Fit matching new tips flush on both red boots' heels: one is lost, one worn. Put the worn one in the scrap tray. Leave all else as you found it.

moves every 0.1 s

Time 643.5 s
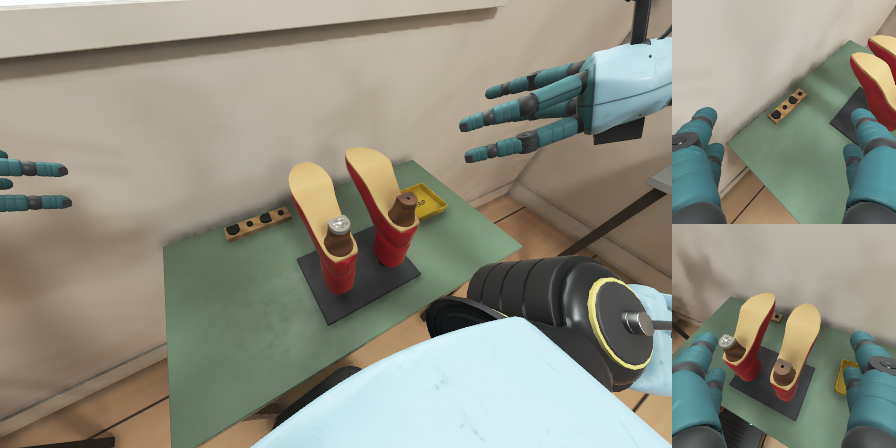C550 R550530321430553548559505581112t519434631i519566631m481566631r481434631e614565262 L404540304532560573594492466112t519566631i519434631m481434631r481566631e383565214 E467550

R500500499 L500499499
E509500
E533499
E567497
E600496
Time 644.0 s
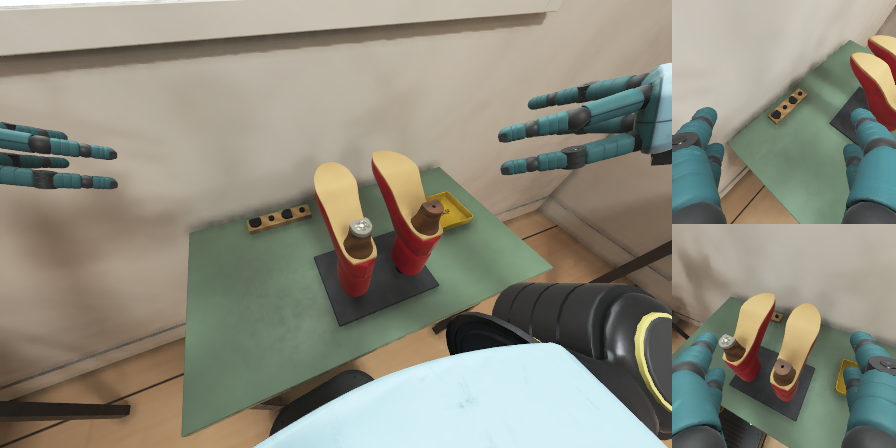C550 R564531312439553559572505569112t519434631i519566631m481566631r481434631e618565243 L418540319544561567587492451112t519566631i519434631m481434631r481566631e382565234 E477550

E624495
R500499498 E634494
L500500498 E628494
E608495
E574497
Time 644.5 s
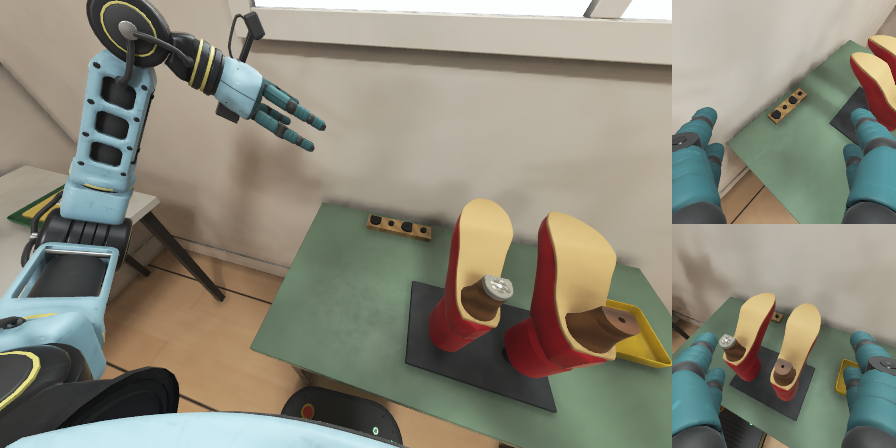C548 R600531255488553584599505511112t519434631i519566631m481566631r481434631e601566168 L490541351575561526538492408112t519566631i519434631m481434631r481566631e409565306 E514548

hold
hold
hold
hold
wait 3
B500499497
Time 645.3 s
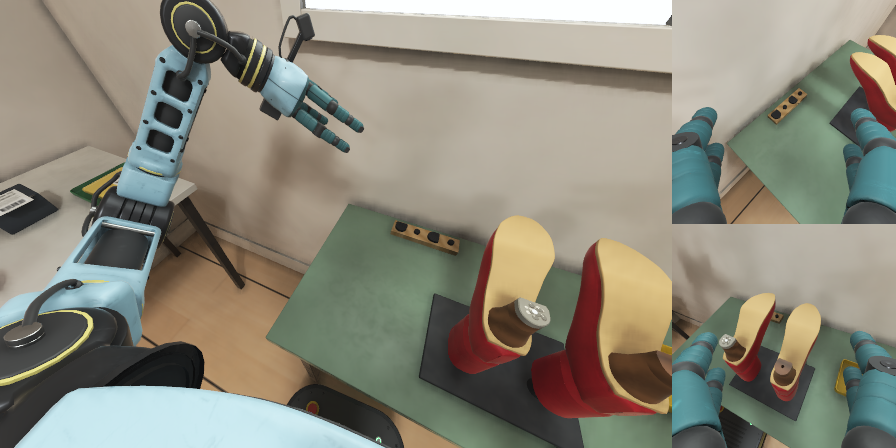C548 R602531246496553584600505502112t519434631i519566631m481566631r481434631e595566159 L501541351577561519529492405112t519566631i519434631m481434631r481566631e417565314 E520548

B498496488
B496491474
B494486461
B492482450
B490479440
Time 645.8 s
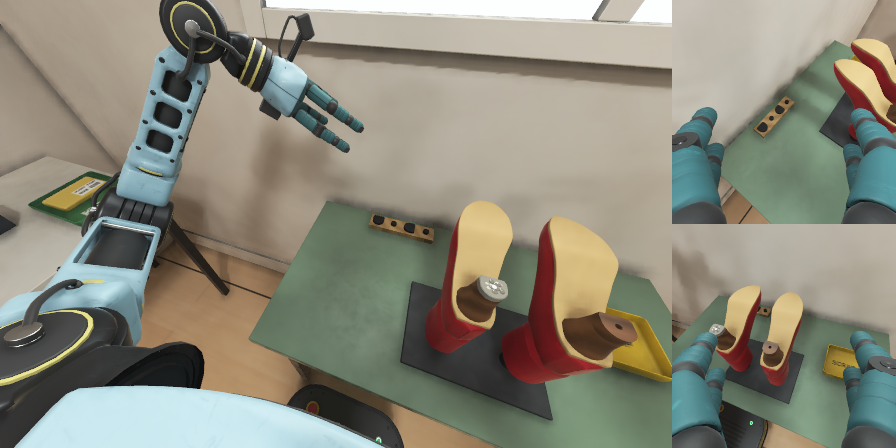C548 R602531246496554584600505502112t519434631i519566631m481566631r481434631e595566158 L501541351577560519529492405112t519566631i519434631m481434631r481566631e417565313 E520548

B489477432
B488476428
B488475425
B488474425
B488475428
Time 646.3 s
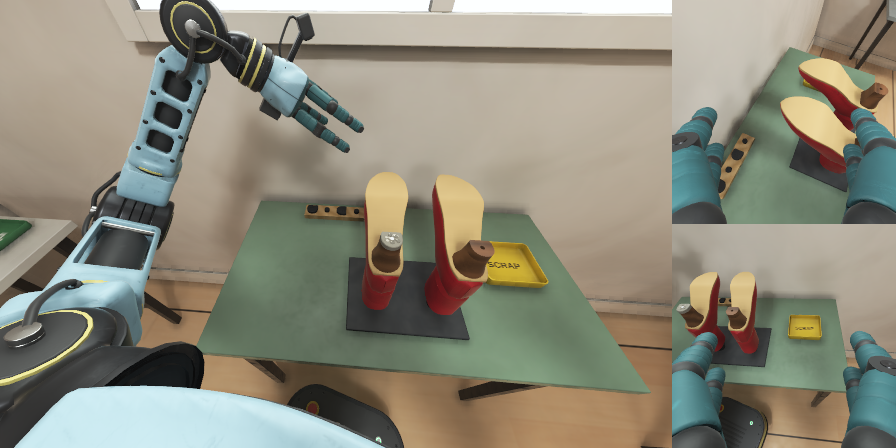C548 R602531246496553584600505502112t519434631i519566631m481566631r481434631e594566155 L501541351577561519529492405112t519566631i519434631m481434631r481566631e420565315 E520548

B488477433
B490480440
B492483450
B494487462
B496491475
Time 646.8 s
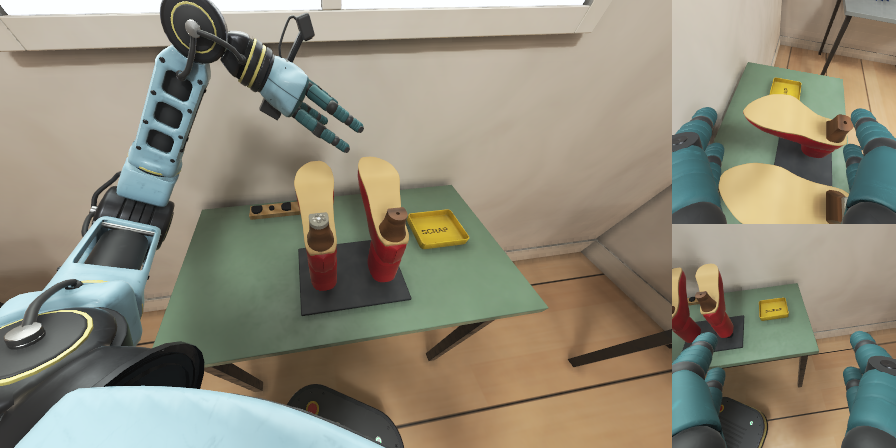C548 R602531246496553585600505502112t519434631i519566631m481566631r481434631e594566159 L501541351577561519530492405112t519566631i519434631m481434631r481566631e416565314 E520548

B499496488
hold
hold
hold
hold
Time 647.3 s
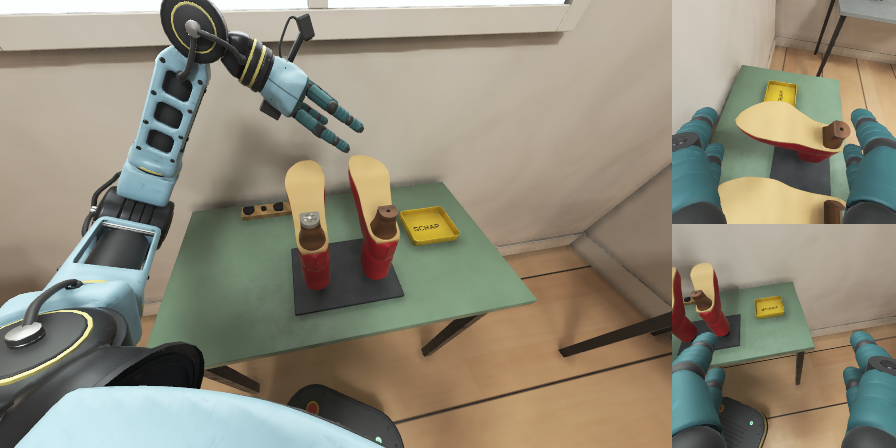C548 R602531246496553584600505502112t519434631i519566631m481566631r481434631e595566158 L501541351577561519530492405112t519566631i519434631m481434631r481566631e417565313 E520548

hold
hold
hold
R494498507497498501500t500503500i500497500m500497500r500503500 L496503501500500503500t500497500i500504500m500504500r500496500
R488497516494495503500t500512500i500488500m500488500r500512500 L492507503500500507500t500488500i500512500m500512500r500488500
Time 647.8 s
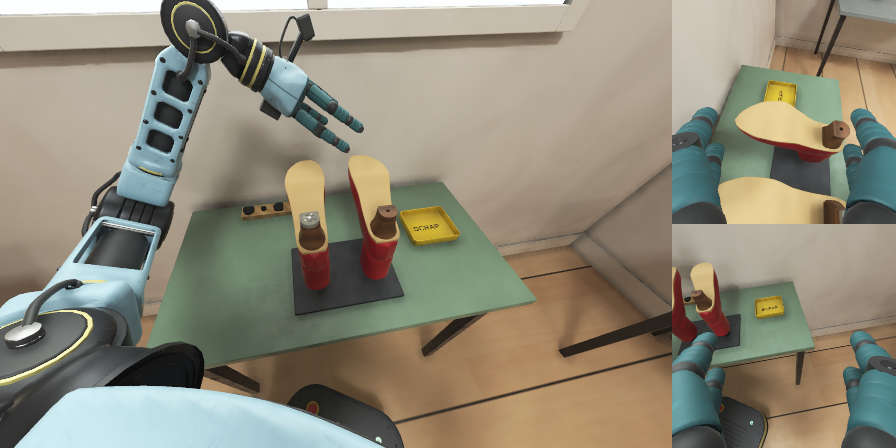C548 R602531246496554584600505502112t519434631i519566631m481566631r481434631e596565159 L501541351577561519529492405112t519566631i519434631m481434631r481566631e417565314 E520548

R480496528490492504500 L487511506500501511500t500488500i500512500m500512500r500488500
R474496536488490504500t500511500i500489500m500489500r500511500 L483516509499501515500t500489500i500511500m500511500r500489500
R466497542486489503500t500511499i500490499m500490499r500510499 L478521511499501517500t500489500i500511500m500511500r500489500
R461499545486489502500t500511500i500489500m500489500r500511500 L475525512499502518500t500489500i500511500m500511500r500489500
R456502545487490501500t500511500i500489500m500489500r500511500 L475524510499503518500t500489500i500511500m500511500r500489500
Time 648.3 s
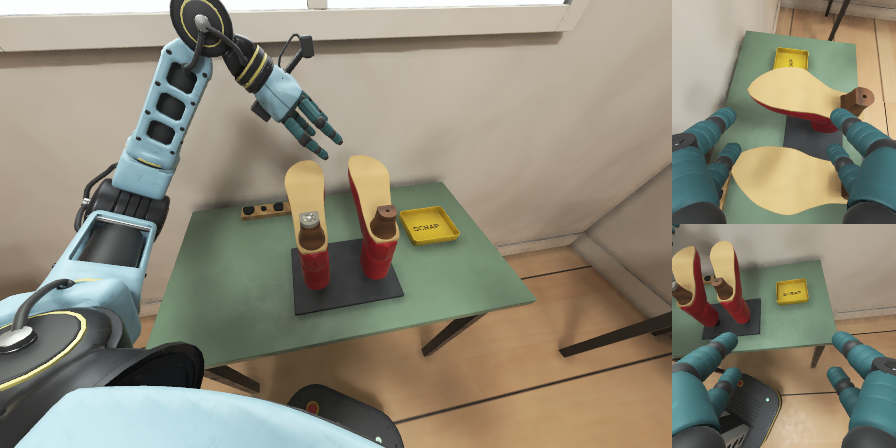C548 R590530262481569570598512515078t519454631i519548631m481548631r481452631e614548174 L493549355562577517529498404078t519546631i519452631m481452631r481548631e415562314 E520548

R453504544488492499500t500512500i500488500m500488500r500512500 L478521507498503516500t500489500i500511500m500511500r500489500e497492500
R451507541490494498500t500505500i500489500m500489500r500511500 L484520504498502512500t500489500i500511500m500511500r500489500e493491498
R449509538492495497500t500505500i500496500m500496500r500504500e516484591 L490520502498501507500t500488500i500511500m500511500r500489500e492496496
R447512534494497496500t500501500e504484583 L495514500t500488500i500512500m500512500r500488500
R446515531495499496500t500508499i500491499m500491499r500509499e495483575 L497507499t500487500i500512500m500512500r500488500
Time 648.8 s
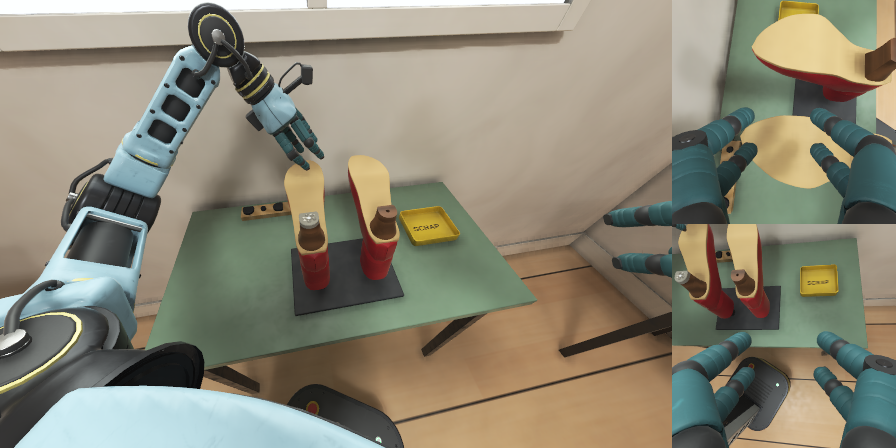C548 R568534281477580555597512522056t519464631i519537631m481537631r481463631e626539214 L486559357549586513526500403044t519528631i519468632m481468632r481532632e413560313 E520548

R446517528495500496500t500502500i500497500m500497500r500503500e487482570 L499501499500500501500t500487500i500513500m500513500r500487500
R446518527496500496500t500507499i500489498m500489498r500511498e480482566 Lt500494499i500513499m500513499r500487499
R445517527496500497500t500498500i500502500m500502500r500498500e473481563 L500499499t500495499i500506499m500506499r500494499
R445515527495500498500 Lt500498499
R444513528496500498500 Lt500493498i500508497m500508497r500492497
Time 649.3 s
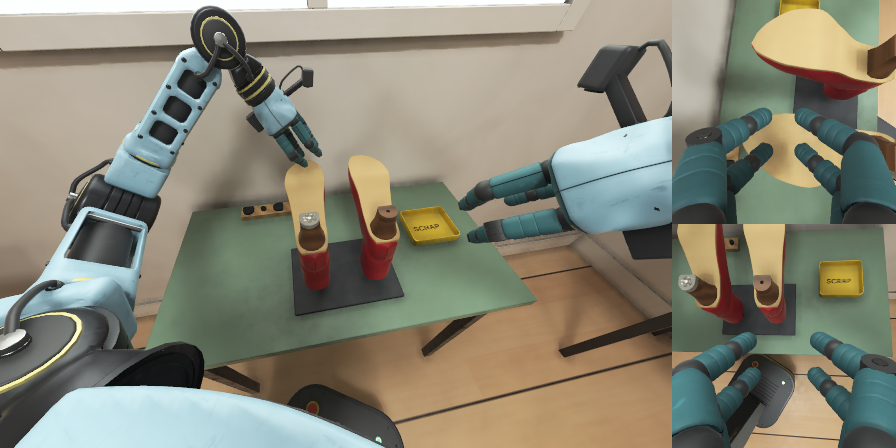C548 R543542294483586547597508521048t519468631i519532631m481532631r481468631e616531245 L486560357548587513526500403018t519516631i519482631m481482631r481518631e413560313 E520548

R444512528497500498500 Lt500499500i500503500m500503500r500497500
R445511528498500498500 Lt500495498i500510497m500510497r500490497
R445511527499501498500 Lt500502501i500498501m500498501r500502501
R446512527500501498500 Li500498501m500498501r500502501
R446513527500501498500 Lt500503502i500496502m500496502r500504502
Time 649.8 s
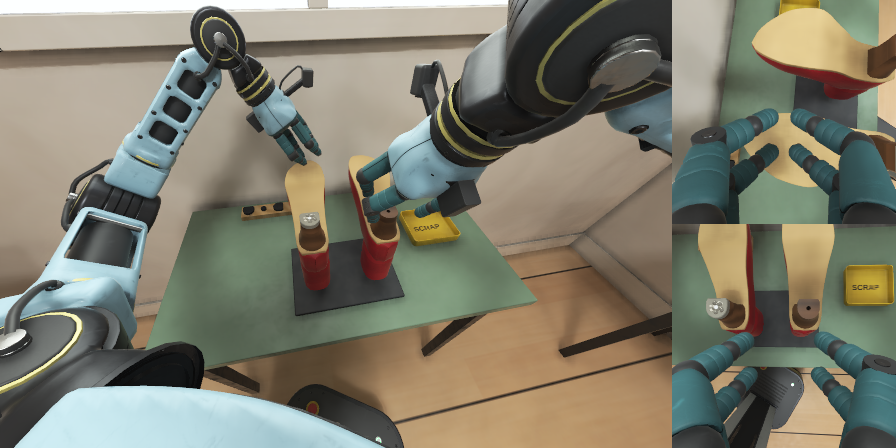C548 R521547305486589543598505520051t519467631i519534631m481534631r481466631e595524266 L486560357548587513526500403010t519513630i519488629m481487629r481513629e413560313 E520548

R446514528501501498500
R447516527501501498500
R451517526501501498500
R456517523501501498500
R466517518 L501499498
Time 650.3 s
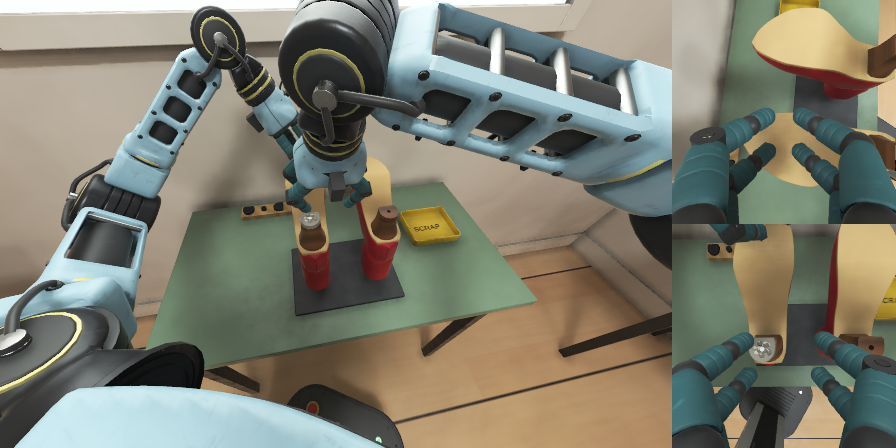C548 R497555318491591542598501518051t519467631i519534631m481534631r481466631e571523275 L486560357548587513526500403015t519515631i519485631m481485631r481515631e413560312 E520548

R477516512502500499500
R489511506
hold
hold
hold
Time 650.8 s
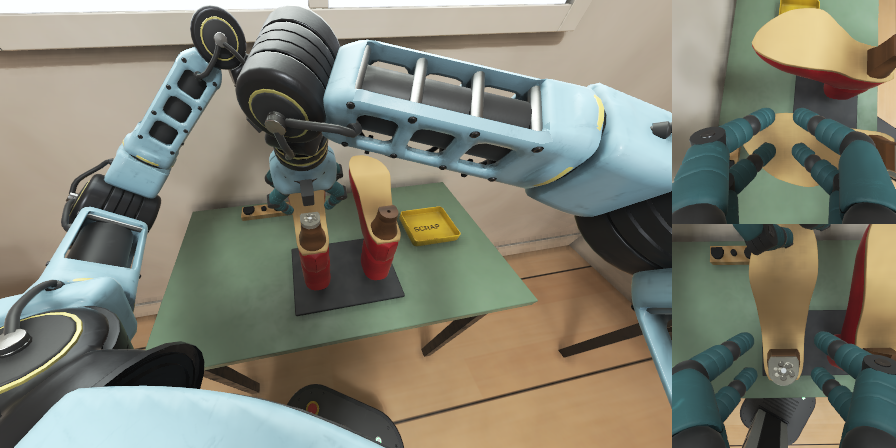C548 R489560322493590543598499517051t519467631i519534631m481534631r481466631e565524277 L486560357548587513526500403015t519515631i519485631m481485631r481515631e414560312 E520548

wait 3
L501499498
R501499498
L501498497
hold
R501499499 L501499498
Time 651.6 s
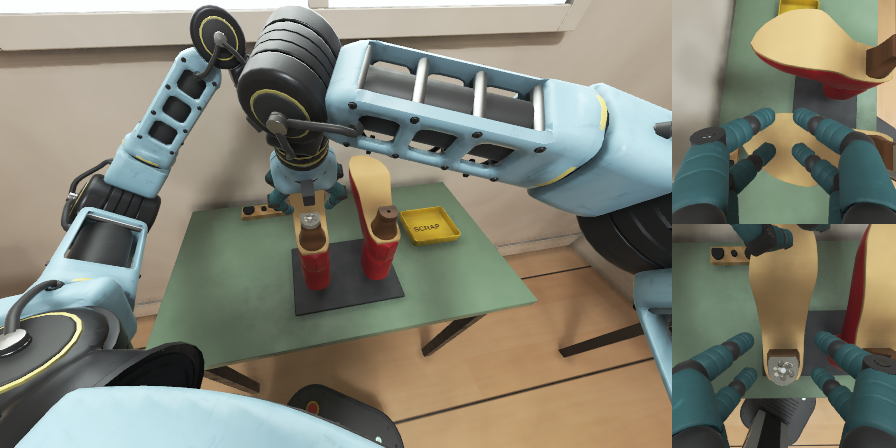C548 R489560322493590543598500518051t519467631i519534631m481534631r481466631e565524277 L486559357548587513526500403015t519515631i519485631m481485631r481515631e413560312 E520548

hold
hold
R500505499 L499504500
R498511499500500501500i500499500m500499500r500501500 L498508500
R498515499t500504500i500493499m500493499r500507499 L498510500
R499515499t500503500i500496500m500496500r500504500 L499509500
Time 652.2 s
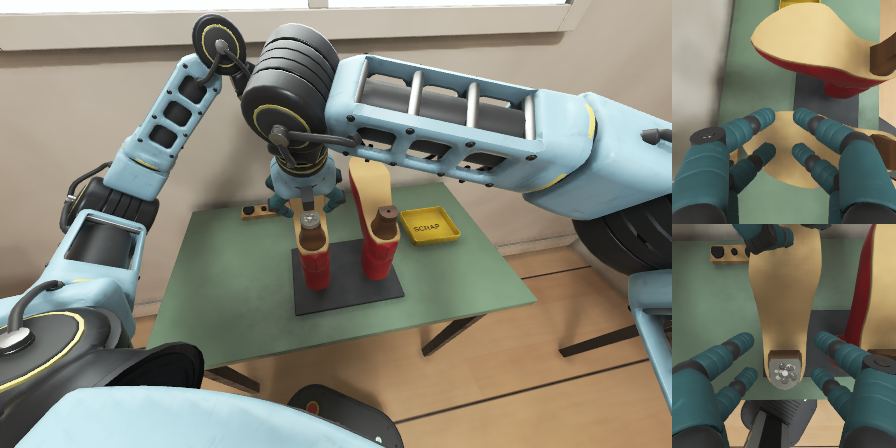C548 R488563322492590543598500518049t519467631i519532631m481532631r481468631e565525278 L485562357548587513526500403015t519515631i519485631m481485631r481515631e412561312 E520548

R501512499t500508499i500488498m500488498r500512498 L500507499
R501509499t500504500i500496500m500496500r500504500 L501505499
R501506499t500504501i500496501m500496501r500504501 L500504498
R501505499t500504501i500497501m500502501r500503501 L500503498
Rt500504500
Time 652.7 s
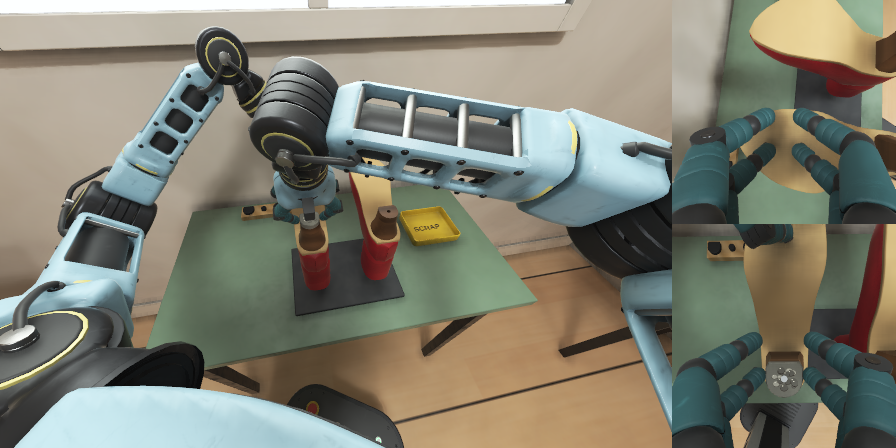C548 R488567323492590543598500518035t519474631i519525631m481526631r481475631e566527278 L485565357548587513526500403015t519515631i519485631m481485631r481515631e411562311 E520548

Rt500505500i500495500r500499500 L501500499
R501500498t500505500i500495500r500499500
Rt500505500i500495500
Rt500505500i500495500
R500500499t500505500i500495500
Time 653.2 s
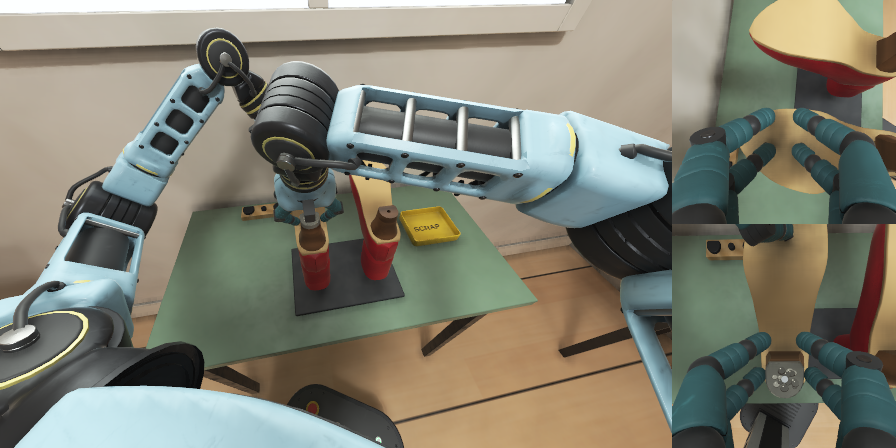C548 R488568322492590543598500518019t519482631i519518631m481527631r481475631e566527278 L485565357548587513526500403015t519515631i519485631m481485631r481515631e411562311 E520548

Rt500505500i500495500
Rt500505500i500495500
Rt500505500i500495500
Rt500505500i500495500
Rt500505500i500495500
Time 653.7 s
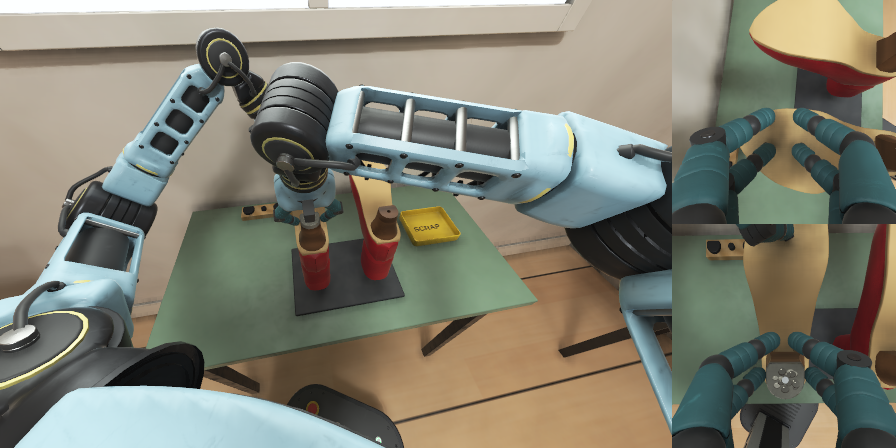C548 R488568323492590543598500518006t519489631i519511631m481527631r481475631e566527278 L485565357548587513526500403015t519515631i519485631m481485631r481515631e411562311 E520548

Rt500505500i500495500
Rt500504500i500495500
Rt500507497i500489495m500487497r500513497
Rt500502500i500497500m500495500r500505500
Rt500503499i500496499m500498500r500503500
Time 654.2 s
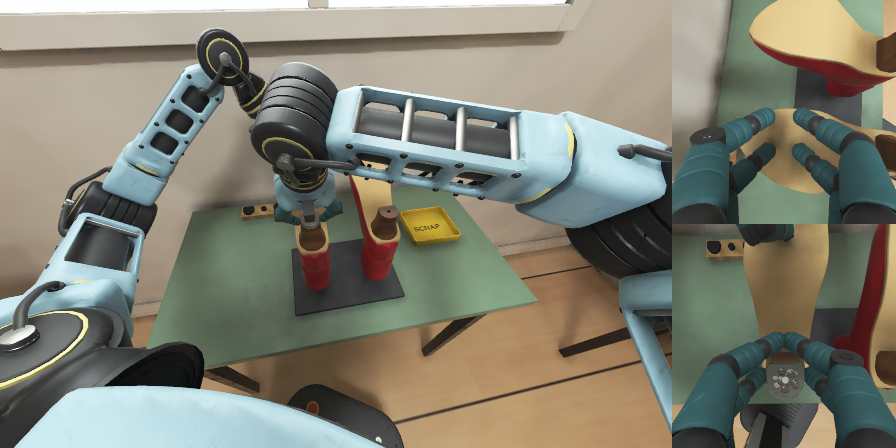C548 R488568323492590543598500518000t519494632i519507632m481526631r481477631e566527278 L485565357548587513526500403015t519515631i519485631m481485631r481515631e411562311 E520548

Rt500512494i500483491m500483495r500517494
R501499499t500520488i500470480m500469487r500531486
R501498499t500524484i500465473m500463481r500537480
R501497498
R501495498m500464482
R501494498
R501493498
R501493498
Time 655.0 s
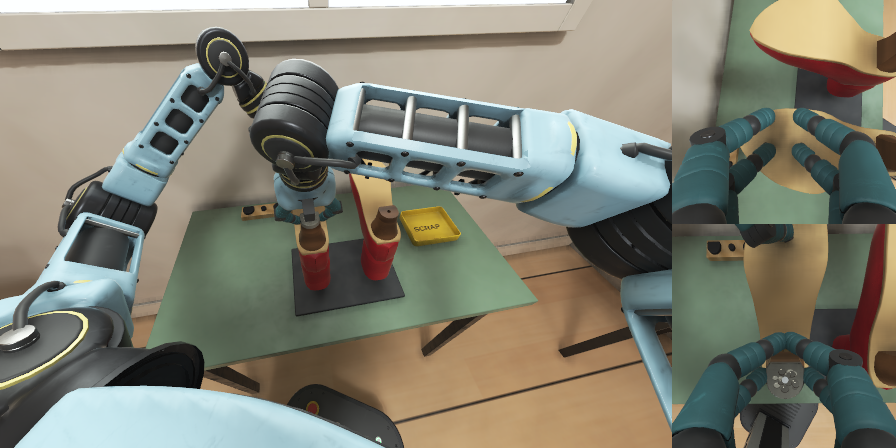C548 R488568322492590543598500518000t519496630i519506631m481524631r481478631e566527278 L485565357548587513526500403015t519515631i519485631m481485631r481515631e411562310 E520548

R501492498
R501492498
R501491498
R501491498
R501491498
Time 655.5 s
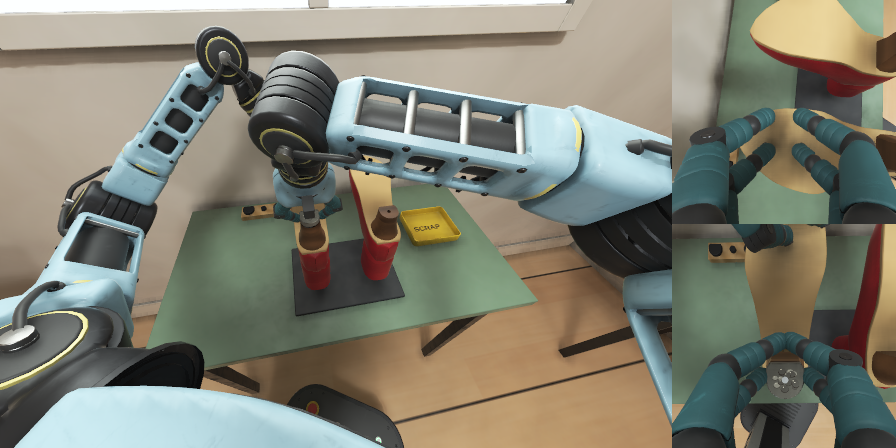C548 R488566323492590543598501518000t519496630i519506631m481524631r481478631e566526278 L485565357548587513526500403015t519515631i519485631m481484631r481515631e411562311 E520548

R501492498
R500495498
R500494498
R501491498
R501488498
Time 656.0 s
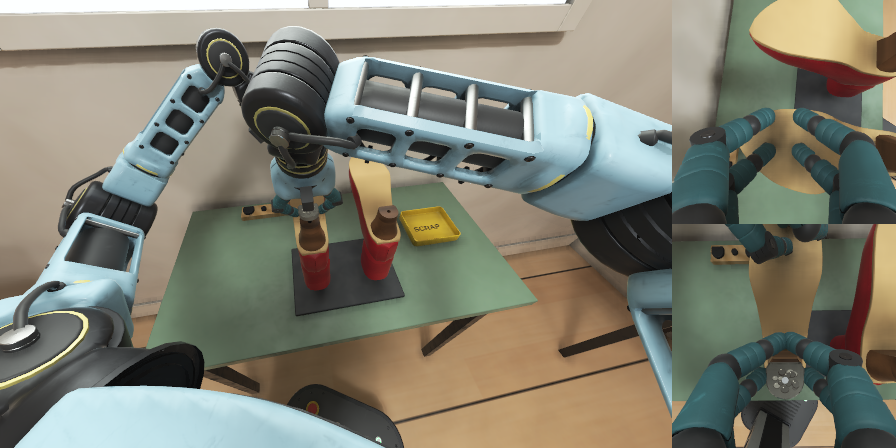C548 R488562322492590543598500518000t519496630i519506631m481524631r481478631e565525277 L485565357548587513526500403015t519515631i519485631m481484631r481515631e411562311 E520548

R501486498
R501486498
R500489498
hold
hold
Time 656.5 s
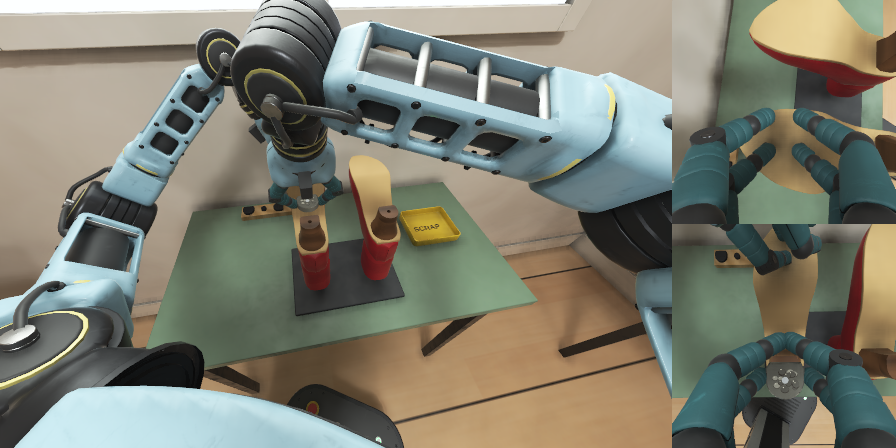C548 R488557322492590543598500518000t519496630i519506631m481524631r481478631e564523277 L485565357548587513526500403015t519515631i519485631m481484631r481515631e411562311 E520548

hold
R501500499
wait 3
R511497503 L493491501501499499500t500509500i500491500m500491500r500509500
R523495508 L484485505501499498500t500517500i500483500m500483500r500517500
R538496515 L470484512501499497500i500485500m500485500r500515500
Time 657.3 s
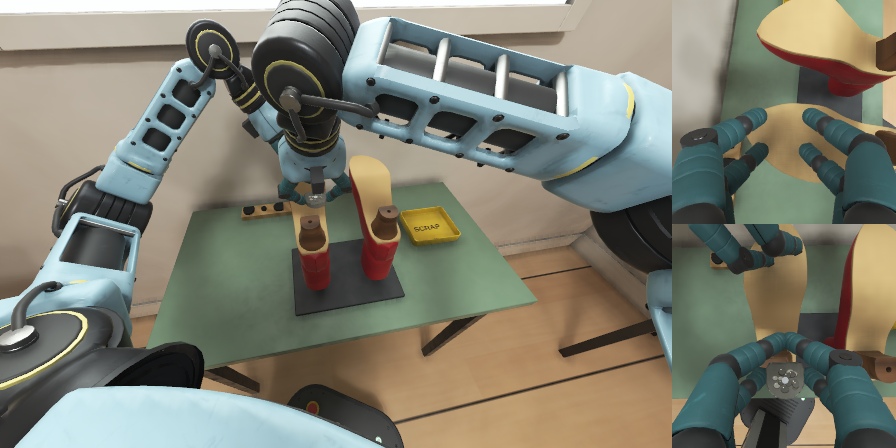C548 R493556325492590543598500518000t519496630i519506631m481524631r481478631e567523276 L482562359550586514527500404037t519527632i519474631m481474631r481526631e410561310 E520548

R548499519 L458491518501499497500
R556503523 L450500523500500498500
R559505524 L448511526499501500500
R560506525 L457525528498501502500
R561508524 L468540528497499504500
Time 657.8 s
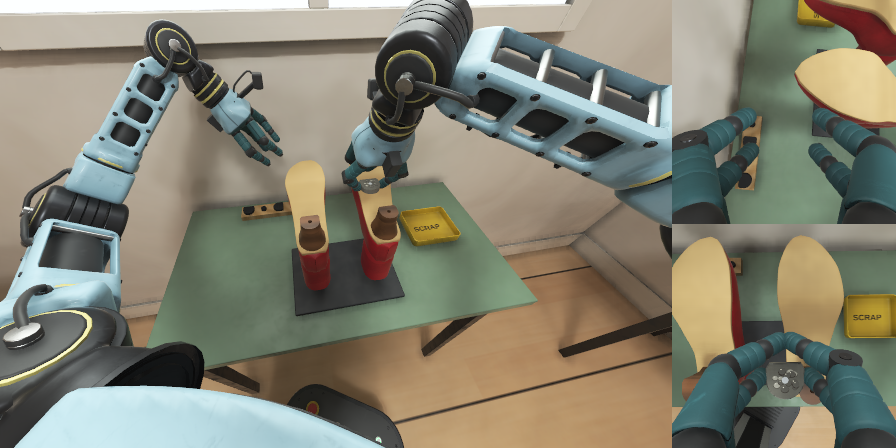C548 R518558336492590543598501518000t519496630i519506631m481524631r481478631e584527273 L461566370551585512526498403048t519532631i519468631m481468631r481532631e404560306 E520548

R561510525501501501500 L482551526498499506500
R560513525 L491557524498500508500
R557519525502501500500 L498560522499502510500
R553526525 L500561521500503510500
R546535526501501499500 L501562521500504510500
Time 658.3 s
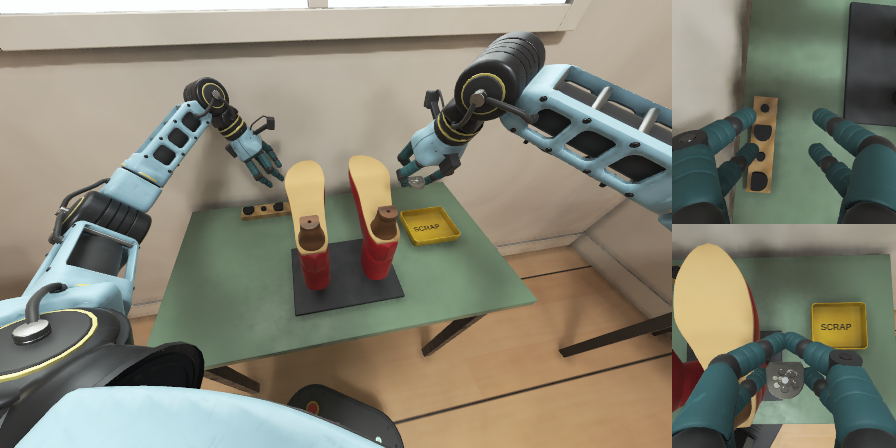C548 R543567348491589544599501517000t519496630i519506631m481524631r481478631e597535268 L457592381541591508524498403048t519532631i519468631m481468631r481532631e408565308 E520548

R541541527500501499500 L501561520500504510500
R537546527 L502558518500504510500
R536547527500500499500 L502554515501504509500
R535548526 L502545510501503507500
R535548525 L502535505
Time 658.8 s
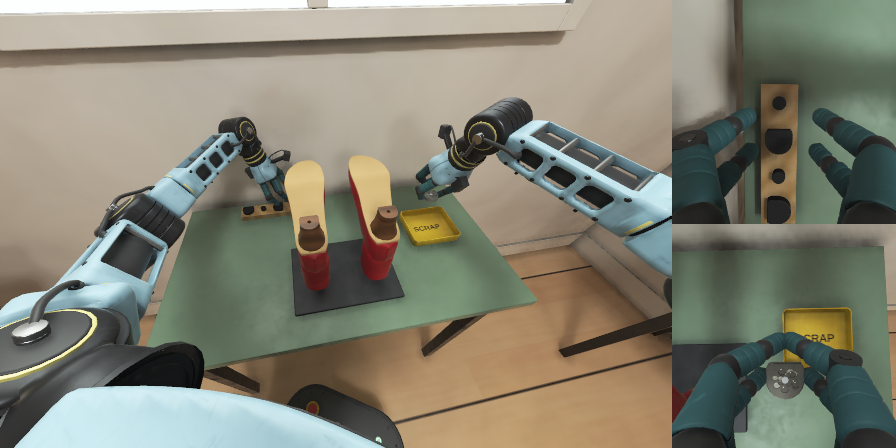C548 R560588360492590543599501517000t519496630i519506631m481524631r481478631e599545268 L456617389530595505518499402048t519532631i519468631m481468631r481532631e418569312 E520548

R534549524 L502520502
R533550523502499500500 L501509500501500501500
R530549521
R525547518
R518540513502500499500
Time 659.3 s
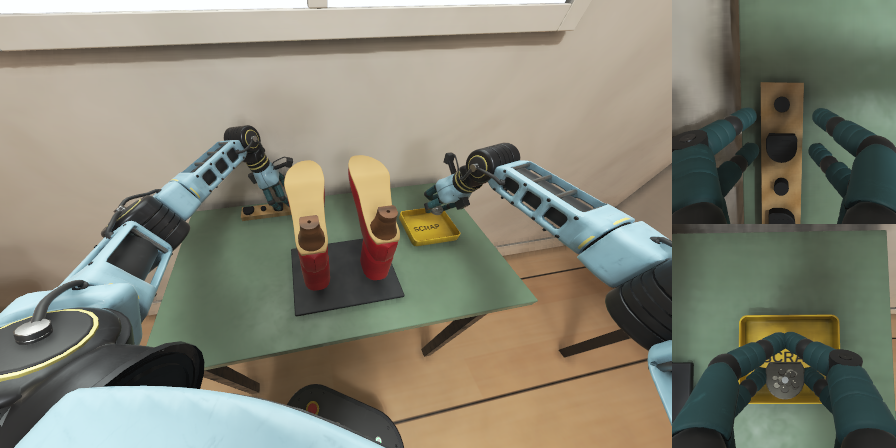C548 R574610371491590544598501518000t519496630i519506631m481524631r481478631e595556271 L456621389529596506518500402048t519532631i519468631m481468631r481532631e419571312 E520548

R511532508
R505519503
hold
hold
hold
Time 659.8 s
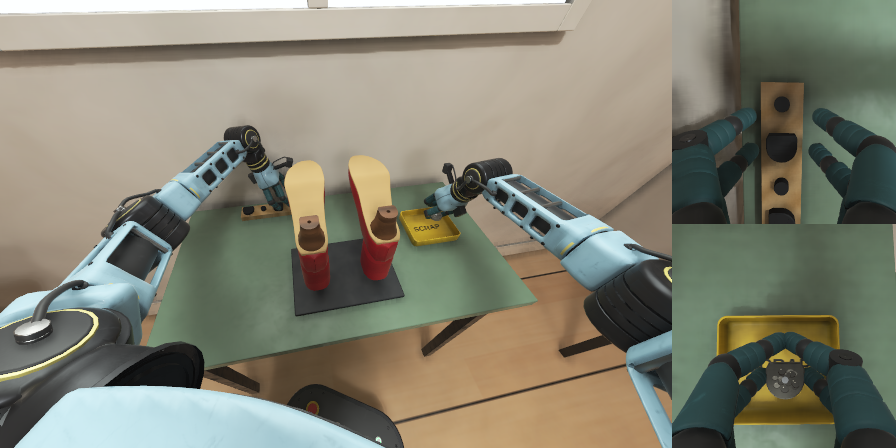C548 R576617372492589545598500518000t519496630i519506631m481524631r481478631e592560272 L456621389529596506518500402048t519532631i519468631m481468631r481532631e419571312 E520548

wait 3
R499499499
hold
R499499498
hold
hold
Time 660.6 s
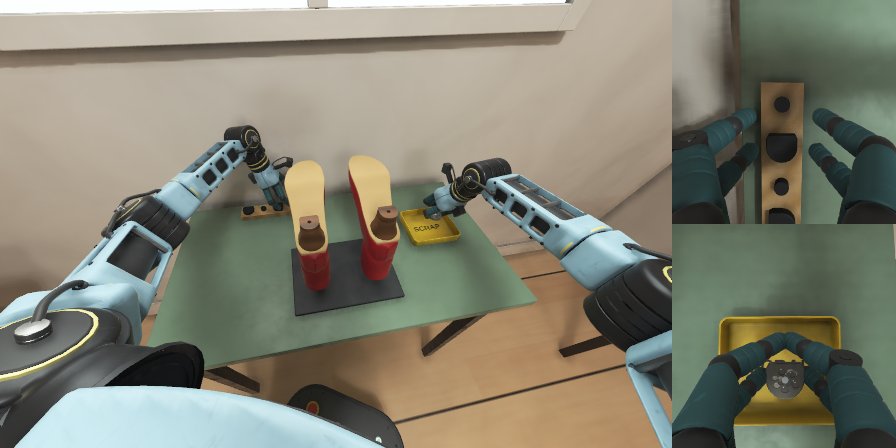C548 R576617372492589545598500518000t519496630i519506631m481524631r481478631e592560272 L456621389529596506518500402048t519532631i519468631m481468631r481532631e419571312 E520548

hold
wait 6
R498508498
R496517497
R496521497
R498519498
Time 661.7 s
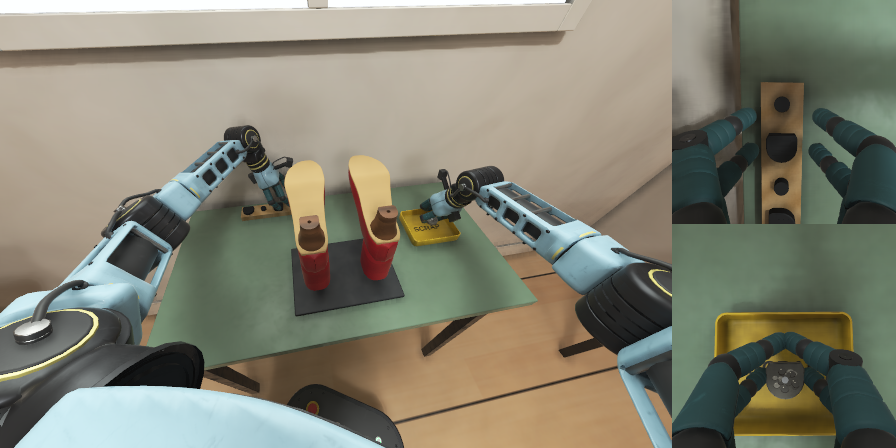C548 R574622372492589545598500518000t519496630i519506631m481524631r481478631e591562272 L456621389529596506518500402048t519532631i519468631m481468631r481532631e419571312 E520548

R500514498
R501510498t500522486i500466474r500535481
R500507498t500509493i500480486m500475490r500525489
R500504498t500484501i500510499m500498499r500501499
R500502499t500467501i500531500m500515500r500484500
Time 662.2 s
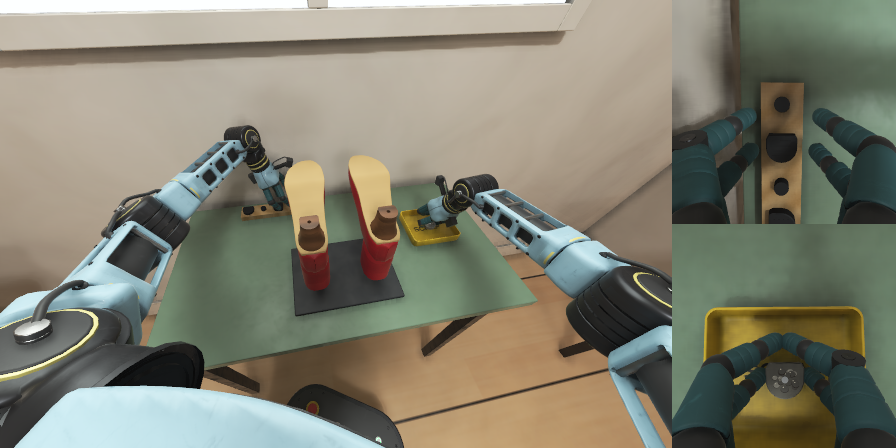C548 R574627372492589545598500518003t519488630i519508629m481525631r481476631e590564272 L456621389529596506518500402048t519532631i519468631m481468631r481532631e419571312 E520548

Rt500470502i500533502m500518500r500481500
Rt500478500i500527501m500517500r500482500
Rm500508500r500491500
Rm500502500r500497500
hold
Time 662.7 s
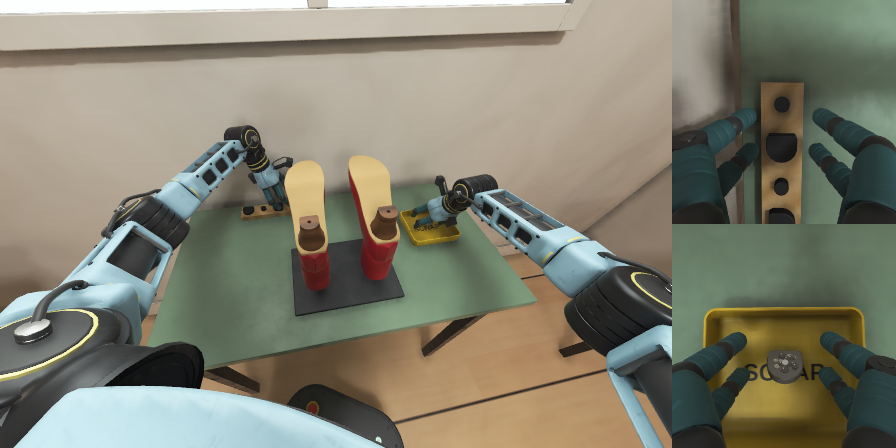C548 R574627372492589545598500518063t519460631i519540631m481541631r481459631e589564272 L456621389529596506518500402048t519532631i519468631m481468631r481532631e419571312 E520548

Rr500501500
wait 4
R501499497
hold
hold
hold
R501489496499501501500 L499504500
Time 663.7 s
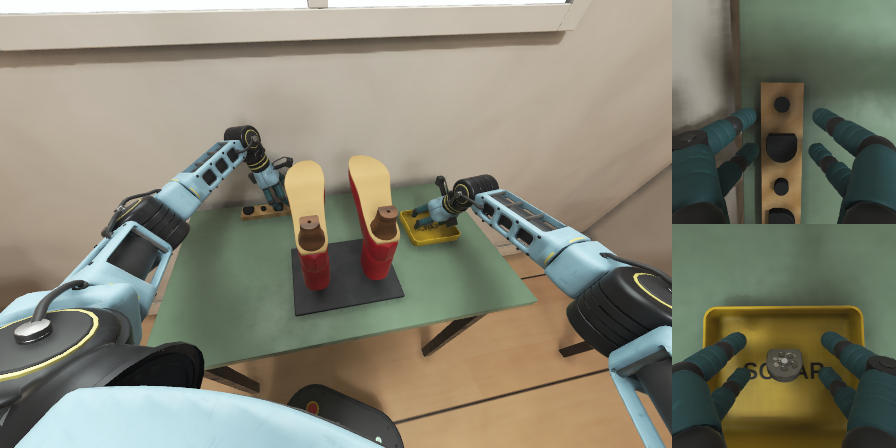C548 R574627372492589545598500518064t519460631i519540631m481541631r481459631e590564272 L456621389529596506518500402048t519532631i519468631m481468631r481532631e419571312 E520548

R502477491 L497509501
R505467479499501501500 L498512501499501501500
R508464467498501500500 L499511500t500499500i500502500m500502500r500498500
R512465455497502501500 L501508499500500500500t500495499i500507499m500507499r500493499
R513469447496502501500 L500506498t500495500i500505500m500505500r500495500
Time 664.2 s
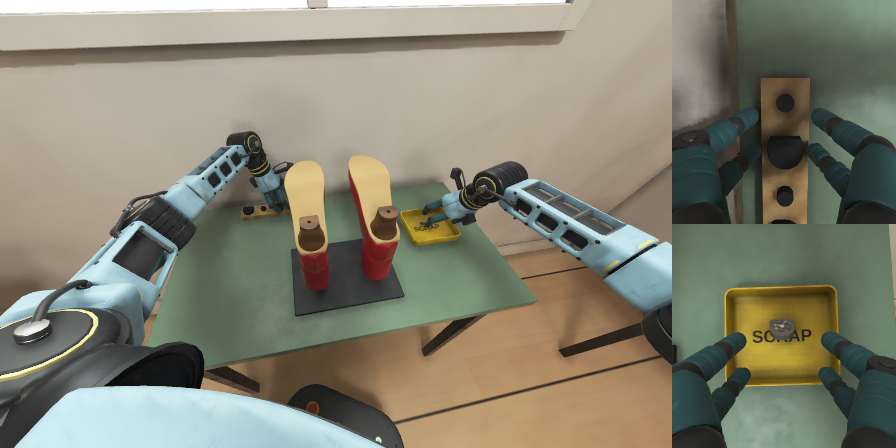C548 R577613360493590543599501515064t519460631i519540631m481541631r481460631e603558264 L456626390529596504517499402042t519529631i519472631m481471631r481529631e421572313 E520548

R512473441496502501500 L500504498t500495500i500505500m500505500r500495500
R511475440497502500500 L500503499t500495500i500505500m500505500r500495500
R510477439499502500500 Lt500495500i500505500m500505500r500495500
R509478438 Lt500496499i500505499m500505499r500495499
R508479438499502500500 Lt500489496i500517494m500518494r500481494
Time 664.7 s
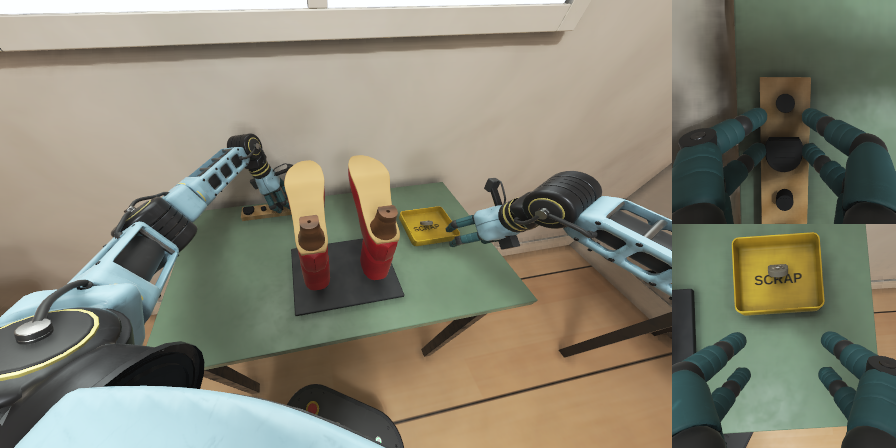C548 R582602333494590543599501512064t519460631i519540631m481541631r481460631e619553244 L456627390529596505518499402027t519522630i519479630m481476631r481525631e421572313 E520548

R507479439 Lt500482493i500528488m500530487r500469487
R507480442499502500500 Lt500484493i500526488m500531486r500468486
R507482446 Lt500508504i500488505m500501501r500497501
R506485455498502500500 Lm500502501
R504489466
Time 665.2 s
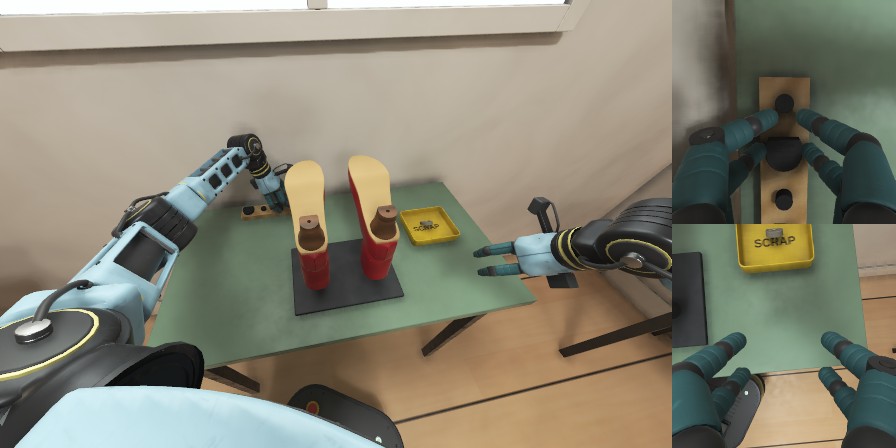C548 R585594310496590543600500509064t519460631i519540631m481541631r481460631e626550222 L456627391529596505518500402019t519519631i519484630m481476632r481524632e422572314 E520548

R502494480 L500501499t500504501r500496499
R501497491499500500500 Lm500504500r500495499
L500499499m500505499
L500497499m500506499r500494499
L500494499
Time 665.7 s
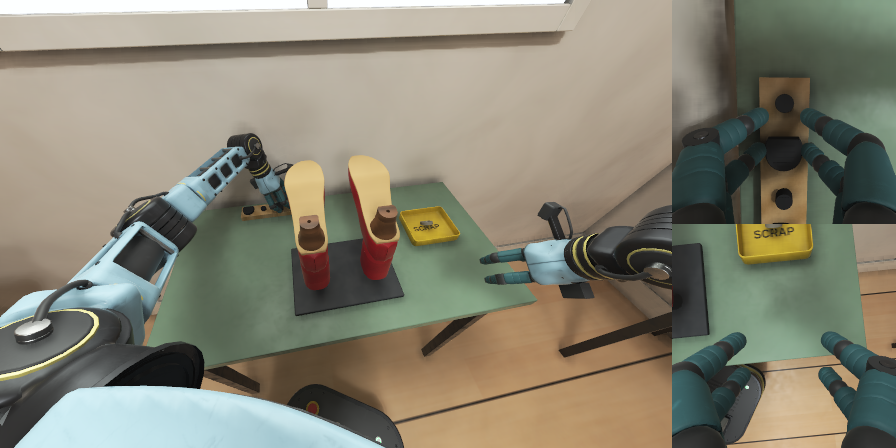C548 R585593306496591542600500509064t519460631i519540631m481541631r481460631e626549217 L456626390529596505518500402027t519522631i519479631m481476632r481524632e421572313 E520548

L500490499m500507499r500493498
L500487499
L500485499m500508498r500492498
L500482499
L500481499m500509498r500492498
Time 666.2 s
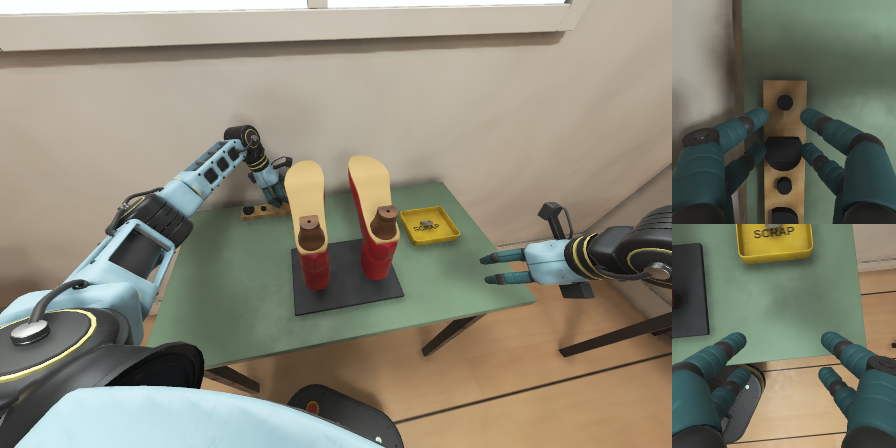C548 R585593306496591542600500509064t519460631i519540631m481541631r481460631e626549217 L456620390529596505518500402027t519522631i519479631m481476632r481524632e420570313 E520548

L500486498r500491498
Lm500510497
Lr500491497
Lm500511497r500490497
Lm500511497
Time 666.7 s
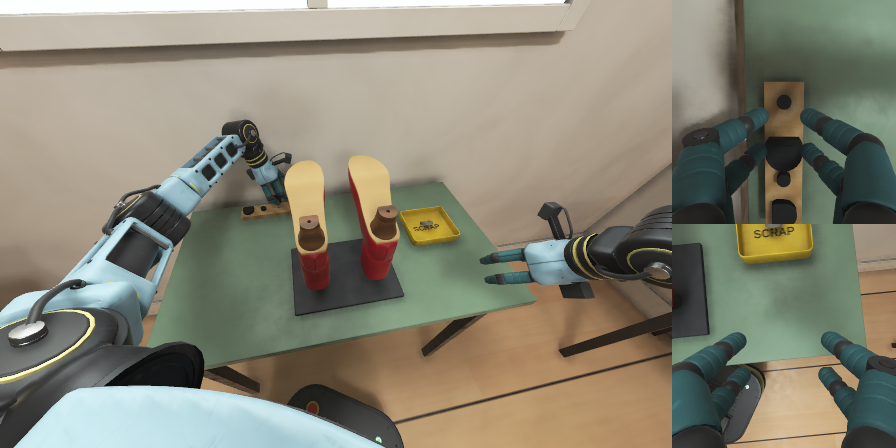C548 R585593306496591542600500509064t519460631i519540631m481541631r481460631e626549217 L456618390529596505518500402027t519522631i519479631m481476632r481524631e420569314 E520548

Lr500489497
Lm500511496
Lm500512496r500488497
hold
Lm500512496
Lm500513496r500487496
hold
Lr500486496
R499500500 Lm500514496
